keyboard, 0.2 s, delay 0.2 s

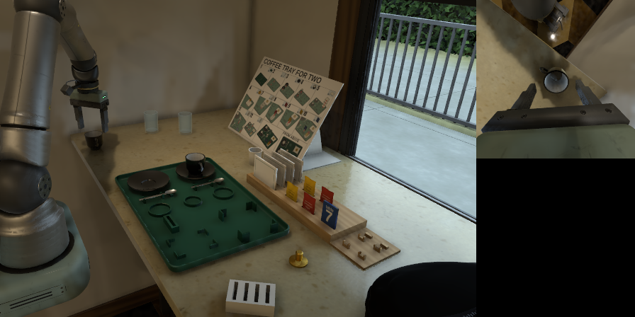R -457 488 1232, 1 100 0, -96 1 29, 80. Base. Camera 566, 1 43 90, 100 -3 0

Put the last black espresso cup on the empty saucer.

> d1 f12 w1
